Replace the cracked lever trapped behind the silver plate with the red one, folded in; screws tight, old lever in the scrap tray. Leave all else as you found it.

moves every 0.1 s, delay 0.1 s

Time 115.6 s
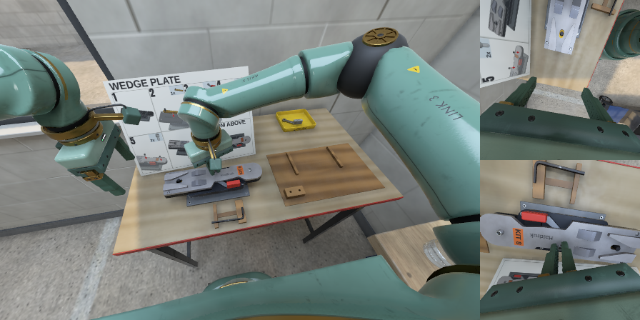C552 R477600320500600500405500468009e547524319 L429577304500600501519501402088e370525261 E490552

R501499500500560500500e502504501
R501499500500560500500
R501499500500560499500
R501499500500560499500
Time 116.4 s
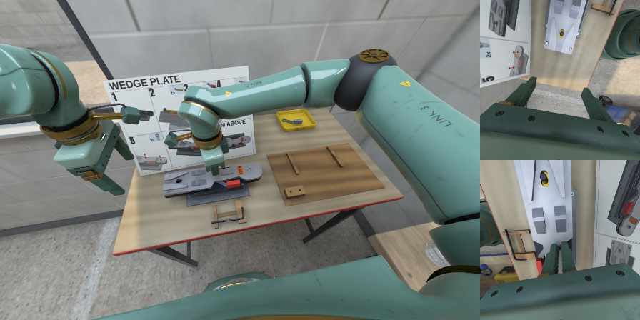C552 R477599321501600500490500599009e549531320 L429577304500600501519501402088e370524261 E490552

R501499500500535500500
hold
hold
hold
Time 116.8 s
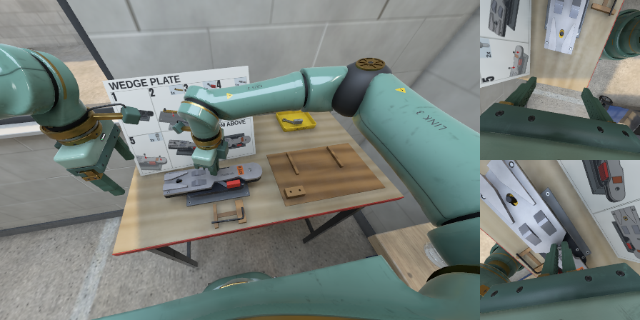C552 R477599321500600499521501598009e549533320 L429577304500600501519501402088e370525261 E490552

R500500500500500500500
hold
hold
hold
R501499500500474500514
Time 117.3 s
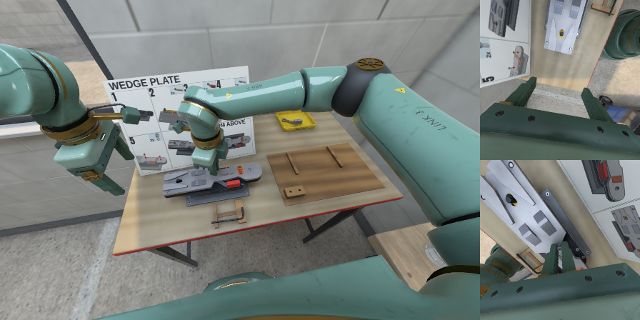C552 R477599321501600499521501598009e549533320 L429577304500600501519501402088e370525261 E490552

R501499500500449500510
R501499500500440500500
R500499499500440500500
R500499499500440500500
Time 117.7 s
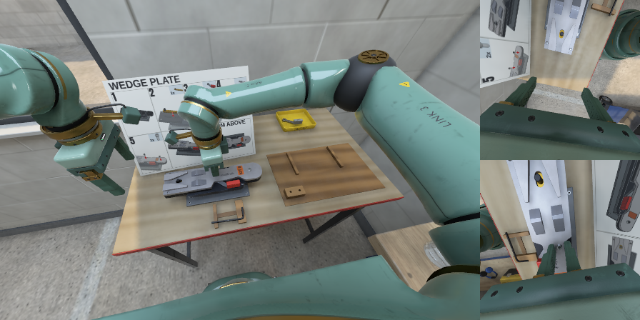C552 R477599321501600500453501588019e548528319 L429577304500600501519501402088e370525261 E490552

R500500499500440500500
R500499500500441500500
R500499500500441500500
R500499499500440501500
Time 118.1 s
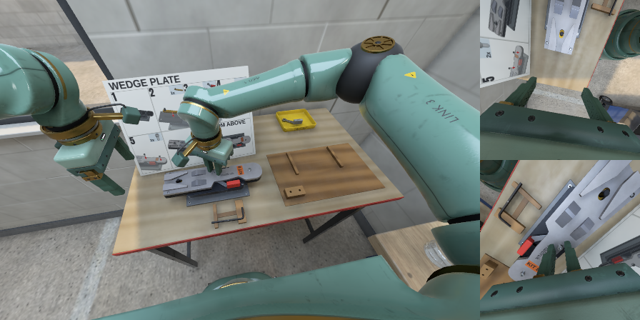C552 R477599320501600500402501518019e547524319 L429577304500600501519501402088e370524261 E490552

R500500499500440500500
R500499500500441500500
R500500500500440500500
R500500500500440500500
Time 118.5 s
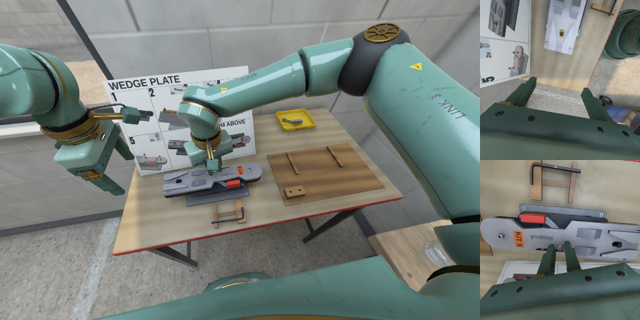C552 R477599320500600500425500434019e546521318 L429577304500600501519501402088e370524261 E490552

R501499499500440500500
R501499499499440500500
R501500500499441500500
R500499500500441501500
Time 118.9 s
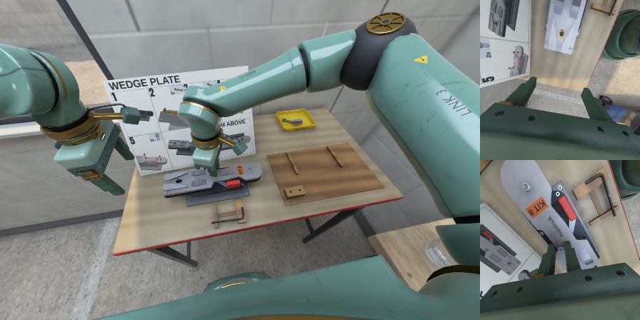C552 R478599320500600500505500400019e545518318 L429577304500600501519501402088e370524261 E490552

R500499499500440501500
R500499499500440500500
R500500500500440500500
R500500500500441500500
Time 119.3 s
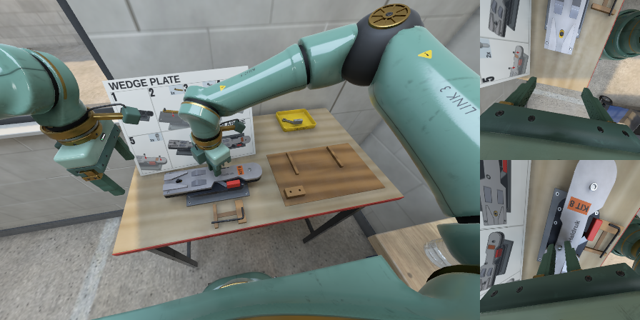C552 R478599321499600500581500442019e545516317 L429577304500600501519501402088e370524261 E490552

R500499499500441500500
R500499499500440500500
R500499499500440500500
R501499499500440500500
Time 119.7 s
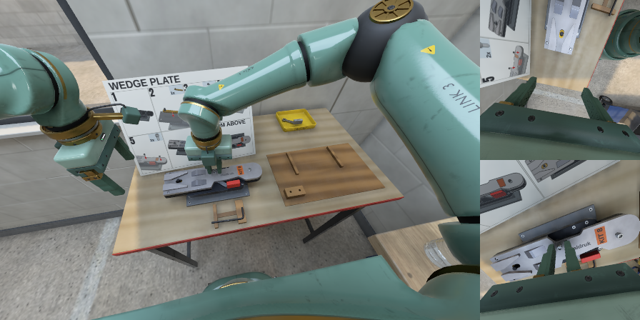C552 R478599321500600499596500527019e544515317 L429577304500600501519501402088e370524261 E490552

R501500499500444500500
R500500500500465500500
hold
hold
